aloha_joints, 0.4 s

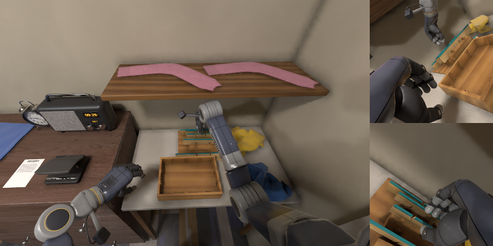R joints -4 42 -13 72 -2 -78 17, 634 -103 918, -1 0 -100, 100 -2 -1, 21, tips 15 29 124, 21 65 125, 4 66 125, -12 66 122, -28 68 109. L joints 9 -21 15 128 60 -72 -59, 369 152 937, 37 -29 -88, -70 54 -47, 29, tips 15 -25 124, 21 -69 125, 4 -69 125, -12 -70 122, -28 -72 109. Torso joints 609. Base. Head -3 44. Camera 115 -4 1473, 71 -4 -70, -5 -100 0
[0.157, -0.358, 0.258, 2.234, 1.056, -1.251, -1.035, 0.30, 0.015, -0.025, 0.124, 0.021, -0.069, 0.125, 0.004, -0.069, 0.125, -0.012, -0.070, 0.122, -0.028, -0.072, 0.109, -0.077, 0.728, -0.220, 1.259, -0.036, -1.361, 0.300, 0.22, 0.015, 0.029, 0.124, 0.021, 0.065, 0.125, 0.004, 0.066, 0.125, -0.012, 0.066, 0.122, -0.028, 0.068, 0.109, 0.609, 0.000, 0.000, 0.000, -0.054, 0.774]

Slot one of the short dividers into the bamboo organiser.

[0.157, -0.358, 0.258, 2.234, 1.056, -1.251, -1.035, 0.31, 0.015, -0.025, 0.124, 0.021, -0.069, 0.125, 0.004, -0.069, 0.125, -0.012, -0.070, 0.122, -0.028, -0.072, 0.109, -0.081, 0.733, -0.222, 1.245, -0.041, -1.343, 0.306, 0.23, 0.015, 0.028, 0.124, 0.021, 0.065, 0.125, 0.004, 0.066, 0.125, -0.012, 0.066, 0.122, -0.028, 0.068, 0.109, 0.609, 0.000, 0.000, 0.000, -0.054, 0.774]
